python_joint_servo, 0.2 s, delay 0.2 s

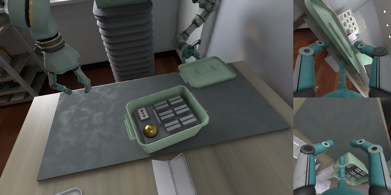R joints 100 27 -101 66 -113 107 71, 616 -203 216, 0 0 -100, -40 92 0, 49, tips 0 -33 146, 28 16 146, -29 16 146. L joints 2 63 -79 113 -49 -101 -20, 347 366 16, 99 12 1, 0 0 100, 66, tips 0 41 147, 36 -20 147, -36 -20 147. Torso joints 329. Base. Camera 1003 -15 554, -64 6 -76, 18 98 -7
right.servo_j([1.748, 0.464, -1.760, 1.153, -1.974, 1.860, 1.237])
right.gripper.move(0.049)
right.move_thumb(0.000, -0.033, 0.146)
right.move_index(0.028, 0.016, 0.146)
right.move_middle(-0.029, 0.016, 0.146)
left.servo_j([0.028, 1.097, -1.373, 1.972, -0.853, -1.770, -0.352])
left.gripper.move(0.066)
left.move_thumb(0.000, 0.041, 0.147)
left.move_index(0.036, -0.020, 0.147)
left.move_middle(-0.036, -0.020, 0.147)
torso.move(0.329)
base.move(0.000, 0.000, 0.000)

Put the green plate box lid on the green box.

right.servo_j([1.748, 0.465, -1.759, 1.154, -1.974, 1.860, 1.237])
right.move_thumb(0.000, -0.032, 0.146)
left.servo_j([0.078, 1.094, -1.361, 1.955, -0.837, -1.710, -0.378])
left.move_index(0.036, -0.021, 0.147)
